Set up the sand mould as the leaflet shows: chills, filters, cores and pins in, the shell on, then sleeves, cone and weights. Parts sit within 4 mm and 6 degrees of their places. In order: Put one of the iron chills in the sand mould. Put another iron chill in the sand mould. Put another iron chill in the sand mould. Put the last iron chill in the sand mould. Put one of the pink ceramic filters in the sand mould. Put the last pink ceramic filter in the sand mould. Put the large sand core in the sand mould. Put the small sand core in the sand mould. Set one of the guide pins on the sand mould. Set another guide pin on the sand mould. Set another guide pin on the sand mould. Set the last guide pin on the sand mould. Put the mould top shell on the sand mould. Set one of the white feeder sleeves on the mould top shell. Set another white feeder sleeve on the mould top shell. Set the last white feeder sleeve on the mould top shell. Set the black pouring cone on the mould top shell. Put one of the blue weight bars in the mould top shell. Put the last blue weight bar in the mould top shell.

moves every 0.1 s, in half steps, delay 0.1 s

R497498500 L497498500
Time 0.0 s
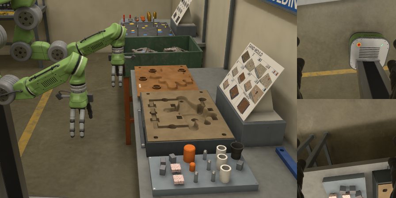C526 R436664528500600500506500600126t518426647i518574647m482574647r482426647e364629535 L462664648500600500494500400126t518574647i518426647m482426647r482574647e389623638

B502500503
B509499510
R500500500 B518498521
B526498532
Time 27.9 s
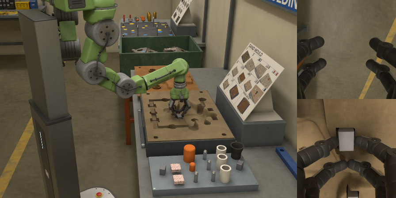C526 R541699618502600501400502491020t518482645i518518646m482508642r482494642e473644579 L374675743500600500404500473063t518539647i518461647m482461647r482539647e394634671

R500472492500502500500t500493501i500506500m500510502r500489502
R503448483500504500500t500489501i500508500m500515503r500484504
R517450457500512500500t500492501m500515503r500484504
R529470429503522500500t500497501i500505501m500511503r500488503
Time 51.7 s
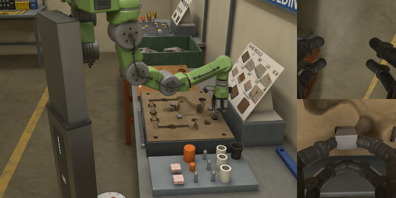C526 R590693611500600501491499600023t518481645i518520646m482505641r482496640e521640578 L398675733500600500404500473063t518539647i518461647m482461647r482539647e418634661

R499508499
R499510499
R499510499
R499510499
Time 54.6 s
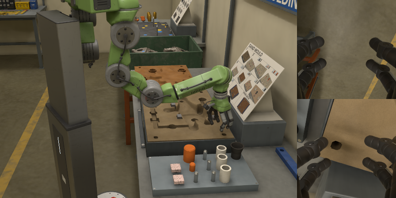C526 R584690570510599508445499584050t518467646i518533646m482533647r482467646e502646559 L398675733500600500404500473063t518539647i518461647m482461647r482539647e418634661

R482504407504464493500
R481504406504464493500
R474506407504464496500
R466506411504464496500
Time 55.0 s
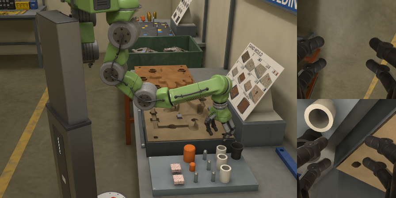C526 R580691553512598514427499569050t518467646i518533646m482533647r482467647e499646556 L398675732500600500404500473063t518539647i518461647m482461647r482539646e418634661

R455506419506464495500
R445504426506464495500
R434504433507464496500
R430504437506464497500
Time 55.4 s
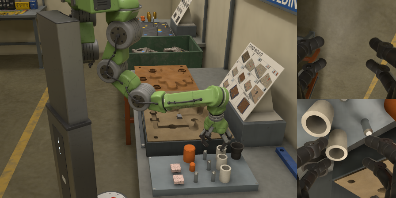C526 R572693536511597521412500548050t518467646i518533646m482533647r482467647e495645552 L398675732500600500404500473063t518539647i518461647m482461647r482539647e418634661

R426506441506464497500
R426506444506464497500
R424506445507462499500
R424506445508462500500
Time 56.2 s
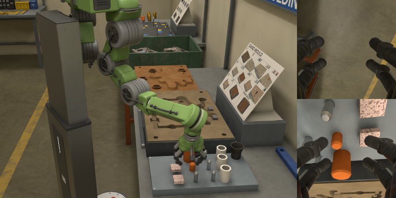C526 R540695512500594535400501498050t518467646i518533646m482533647r482467647e489637547 L398675732500600500404500473063t518539647i518461647m482461647r482539647e418634661

R461532473500492503500
R483532488 L500500500
R496522496
hold
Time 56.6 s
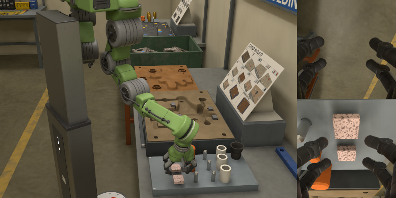C526 R531701507497593537400500491050t518467646i518533646m482533647r482467647e488636545 L398675732500600500404500473063t518539647i518461647m482461647r482539647e418634661

R500502500
hold
hold
hold
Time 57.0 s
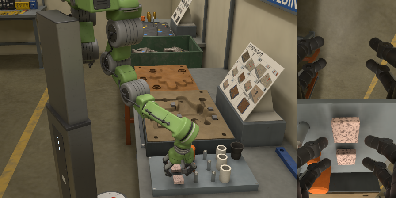C526 R531703506496593536400500490050t518467646i518533646m482533647r482467647e488637545 L398675732500600500404500473063t518539647i518461647m482461647r482539647e418634661

hold
R500500500
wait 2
R500510500
R501520501500502500500
R500524503
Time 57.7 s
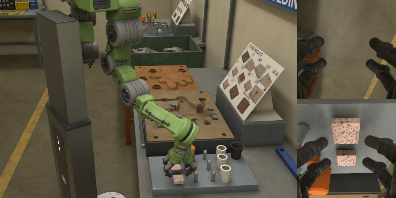C526 R531704507497593536400500491050t518467646i518533646m482533647r482467647e488637545 L398675732500600500404500473063t518539647i518461647m482461647r482539646e418634661

R500522500
R500514500
hold
hold
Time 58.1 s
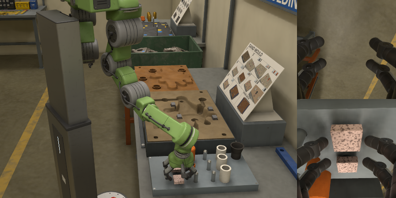C526 R532708507497593536400500491050t518467646i518533646m482533647r482467647e489639545 L398675732500600500404500473063t518539647i518461647m482461647r482539647e418634661

hold
Rt501505500i500495500m500494500r500505500
R499498499t501510500i500489500m500489500r500511500
Rt500511500i500489500r500511500
R499500499t500503500i500494499m500494499r500506499
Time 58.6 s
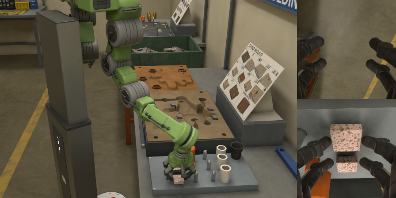C526 R531707507497593536400500491037t519474647i518527647m482524647r482476647e488639546 L398675732500600500404500473063t518539647i518461647m482461647r482539646e418634661

Rt500508497i500486496m500488496r500512496
Rt500515494i500477491m500480492r500519492
Rt500516494i500477491m500481492r500518492
Rt500519494i500474491m500486495r500514495
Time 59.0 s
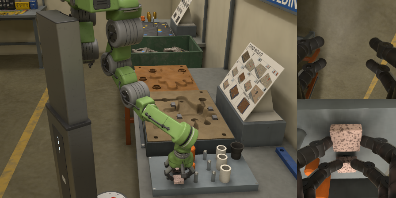C526 R531708507497593536400500491035t519475646i518525646m482509641r482490641e488639546 L398675732500600500404500473063t518539647i518461647m482461647r482539647e418634661

Rm500493498r500507498
hold
hold
R500488500
R501478501
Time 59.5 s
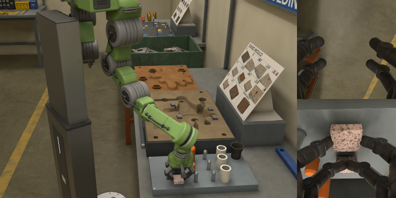C526 R531707507497593536400500491034t519476646i518526646m482506641r482494641e488639545 L398675732500600500404500473063t518539647i518461647m482461647r482539647e418634661

R500476500
R500480500501500499500
R499488499
hold
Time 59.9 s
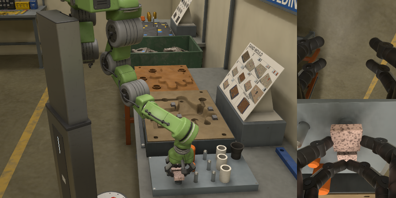C526 R532703507497593536400501491034t519476646i518526646m482506641r482494641e488637546 L398675732500600500404500473063t518539647i518461647m482461647r482539647e418634661

hold
hold
B500502496
B499509486
B497519472
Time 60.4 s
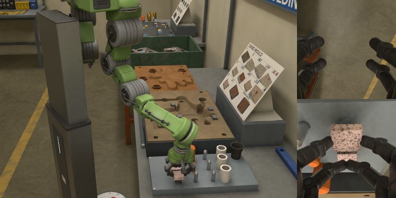C526 R531703506498593537400500492034t519476646i518526646m482506641r482494641e487637546 L399675733500600500403500474063t518539647i518461647m482461647r482539646e418634663

B495529457
B493538445
B493545435
R496496504 B493549428
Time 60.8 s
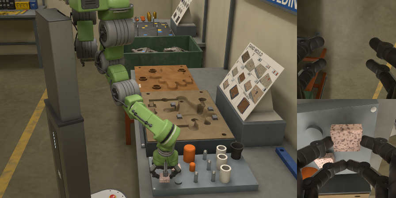C526 R514703504501593537400500503034t519476646i518526646m482506641r482494641e475637548 L408675743500600500401500485063t518539647i518461647m482461647r482539646e419634672

B493551425
B493550425
B493548429
B494543435
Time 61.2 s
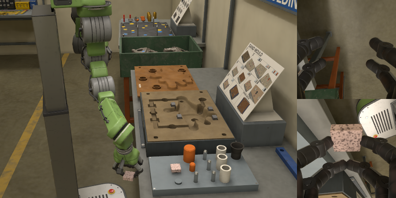C526 R476702507511593535404501527034t519476646i518526646m482506641r482494641e447637559 L430675765500600500400500509063t518539647i518461647m482461647r482539647e425634693

B494537446
B495528458
B496519472
B499508487
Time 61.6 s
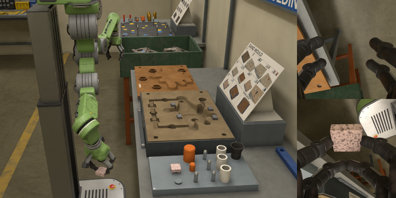C526 R456702512515593533408501540034t519476646i518526646m482506641r482494641e436637566 L445675774500600500402500522063t518539647i518461647m482461647r482539647e429634702

hold
hold
hold
hold
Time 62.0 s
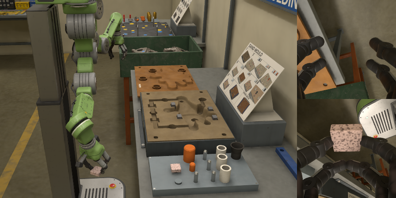C526 R453703512516593533409500542034t519476646i518526646m482506641r482494641e434637568 L449675774500600500403500524063t518539647i518461647m482461647r482539647e430634703

hold
hold
hold
hold
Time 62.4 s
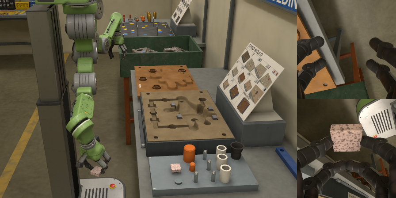C526 R453703513516593533409501542034t519476646i518526646m482506641r482494641e434637568 L448675775500600500403500524063t518539647i518461647m482461647r482539647e430634703

hold
R521484511500494500500
R544468524500488500500
R561468533500478500500
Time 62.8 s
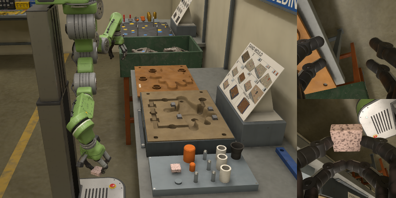C526 R454702513515593533409500541034t519476646i518526646m482506641r482494641e434637568 L448675774500600500403500524063t518539647i518461647m482461647r482539647e430634703

R565478538500468500500
R567486536501462499500
R562492535501462499500
R561496533501462499500
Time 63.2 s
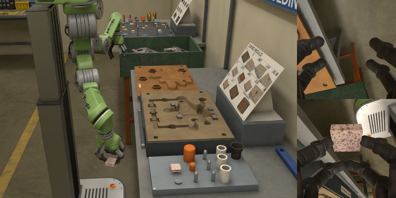C526 R467696521507593535402500520034t519476646i518526646m482506641r482494641e437634571 L448675775500600500403500524063t518539647i518461647m482461647r482539647e430634703

R560496535501462499500
R558494536501462499500
R555492539500462500500
R551494543500462500500
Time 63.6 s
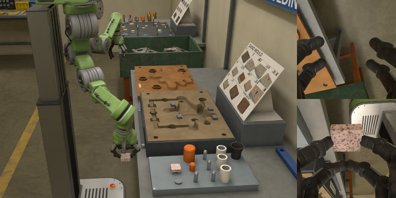C526 R482695529496593536401500489034t519476646i518526646m482506641r482494641e442632570 L448675775500600500403500524063t518539647i518461647m482461647r482539647e430634703

R551494546501462499500
R548494548501464499500
R546494550500464497500
R542494554500462497500
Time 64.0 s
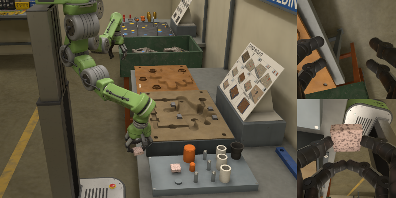C526 R491694538487593534406499465034t519476646i518526646m482506641r482494641e445631571 L448675775500600500403500524063t518539647i518461647m482461647r482539647e430634703

R538492555501462499500
R535494558501462499500
R535494558501462499500
R532494561500462500500
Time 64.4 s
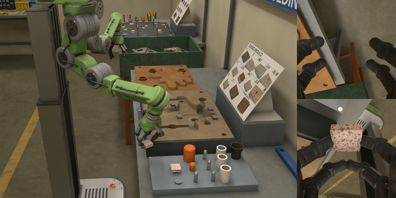C526 R500693551477593528422500437034t519476646i518526646m482506641r482494641e450629574 L448675775500600500403500524063t518539647i518461647m482461647r482539647e430634703

R529492560500464500500
R526494563501464499500
R523492563501462499500
R519492564501462499500
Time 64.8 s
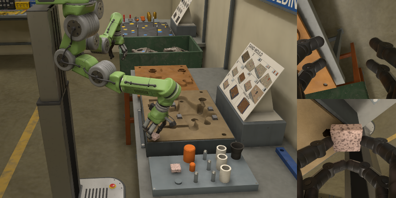C526 R506692562471593522439499421034t519476646i518526646m482506641r482494641e452628576 L448675775500600500403500524063t518539647i518461647m482461647r482539647e430634703

R516492567501462499500e512500519
R512494568501462499500e511502520
R508494567503462500500e509498522
R503494568501462501500
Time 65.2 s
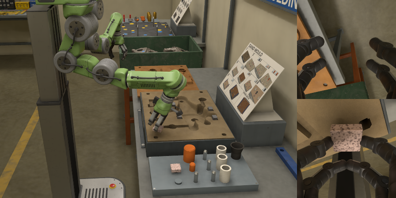C526 R510691576466593513464500407034t519476646i518526646m482506641r482494641e455627580 L448675775500600500403500524063t518539647i518461647m482461647r482539647e430634703

R499496569500464500500
R492498570501464499500
R486502570501464499500
R482506572501470499500
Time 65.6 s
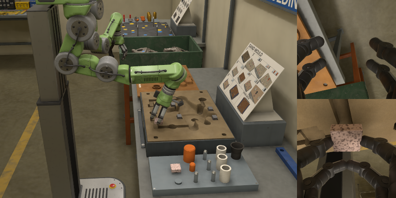C526 R509690593463593502494499400034t519476646i518526646m482506641r482494641e455626586 L448675775500600500403500524063t518539647i518461647m482461647r482539647e430634703

R481512567503478500500
R484522548501488501500
R491528522
R497520506
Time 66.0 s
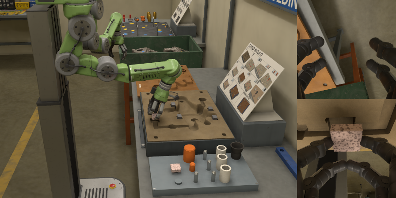C526 R506693604463593496508499400034t519476646i518526646m482506641r482494641e455628589 L448675775500600500403500524063t518539647i518461647m482461647r482539646e430634703

hold
hold
R496498498501500499500
hold
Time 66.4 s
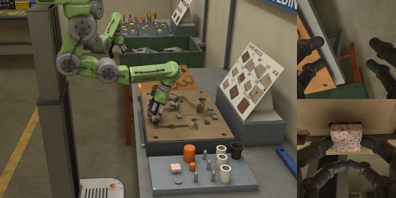C526 R506696605463593497508500400034t519476646i518526646m482506641r482494641e455629589 L448675775500600500403500524063t518539647i518461647m482461647r482539646e430634703

hold
hold
R499500499501500501500
R496504498
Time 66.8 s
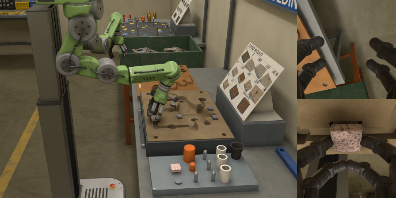C526 R506696605464593497508500400034t519476646i518526646m482506641r482494641e454630589 L448675775500600500403500524063t518539647i518461647m482461647r482539647e430634703

R496506498501500501500
R496510498
R497510497
R499512499
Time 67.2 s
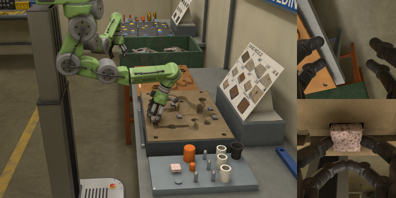C526 R506697605462593498508501400034t519476646i518526646m482506641r482494641e455630589 L448675775500600500403500524063t518539647i518461647m482461647r482539647e430634703

R499510499
R499510499i499474491
R499504499i499474491
Ri499474491
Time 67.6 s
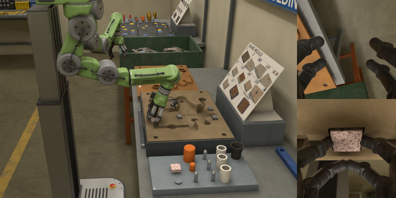C526 R506700605462593498508501400034t519476646i518526646m482506641r482494641e455632589 L448675775500600500403500524063t518539647i518461647m482461647r482539647e430634703

Ri499474491
Ri499474491
Ri499474491
Ri499474491
Ri499474491
R497498497i499474491
Ri499474491
Ri499474491
Ri499474491
Rt500516495i499477493m500495498r500505498
R499502499t500507498i499490498m500498499r500502499
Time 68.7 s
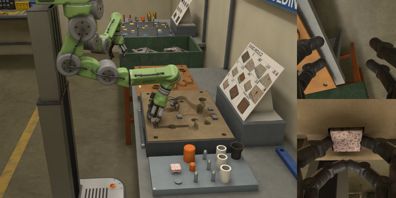C526 R506699605463593498508501400034t519476646i518526646m482506641r482494641e455632589 L448675775500600500403500524063t518539647i518461647m482461647r482539647e430634703

R499504499t500499500i500501500m500501500r500499500
Rt500499500
Rt500498500i500501500m500502500r500498500
Rt500498500i500502500m500502500r500498500
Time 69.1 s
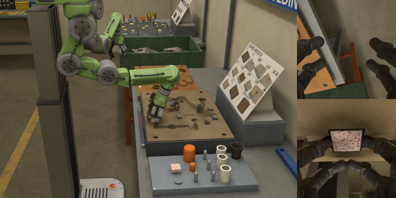C526 R506700605463593498508501400039t519473646i518528646m482507641r482492641e455632589 L448675775500600500403500524063t518539647i518461647m482461647r482539647e430634703

Rt500496500i500504500m500505501r500495501
Rt500498500i500502500m500510503r500490503
R497478494500502500500t500495500i500508500m500517504r500484504
R498448489t500495500i500510500m500518504r500483504
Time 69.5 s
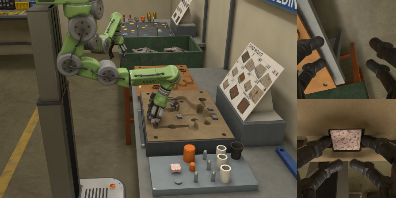C526 R506700605463593498508501400044t519470646i518530646m482514643r482485643e455632589 L448675775500600500403500524063t518539647i518461647m482461647r482539646e430634703

R505444468500512500500t500497500i500505500m500515502r500486502
R515464440500524500500i500499500m500509501r500491501
R520484427500532500500i500496500r500495501
R518496428499536501500
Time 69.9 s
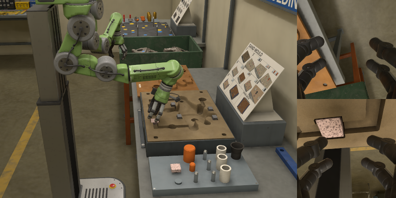C526 R508690597463593502496501400053t519466646i518536647m482531646r482469646e454627587 L448675775500600500403500524063t518539647i518461647m482461647r482539646e430634703

R518502434499536501500m500502500
R518504437500536500500
R515504437499536499500
R515504437499538499500
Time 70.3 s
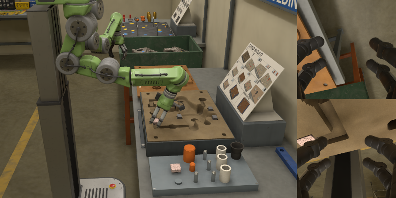C526 R512691584464593512470501405051t519467646i518534647m482533646r482467647e457627582 L448675775500600500403500524063t518539647i518461647m482461647r482539647e430634703

R515504437499538499500
R515504437499536499500
R516504438499536499500
R518504437500536500500
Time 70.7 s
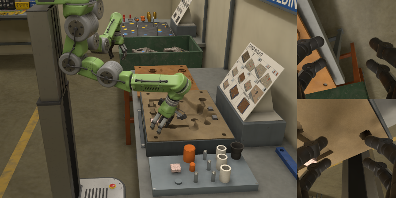C526 R516692571469593521445501416051t519467646i518533647m482533646r482467647e460629577 L448675775500600500403500524063t518539647i518461647m482461647r482539647e430634703

R515504437500536500500
R515504437497536500500
R516502438497536500500
R516502438499536499500
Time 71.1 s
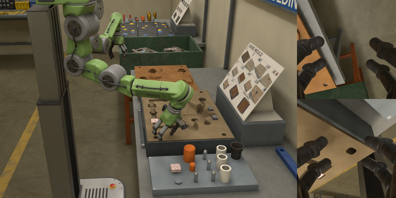C526 R520693556476593529423500436051t519467646i518533647m482533646r482467647e465631569 L448675775500600500403500524063t518539647i518461647m482461647r482539646e430634703

R514504438499536499500
R514504438499538499500
R516504438499538499500
R516504438499536499500
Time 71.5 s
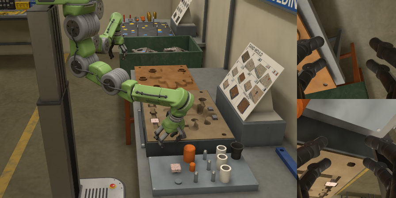C526 R523694545484593533410500457051t519467646i518533647m482533646r482467647e467632564 L448675775500600500403500524063t518539647i518461647m482461647r482539647e430634703

R515504440497536500500
R515506440497538500500
R515514440499534499500
R516522438499528499500
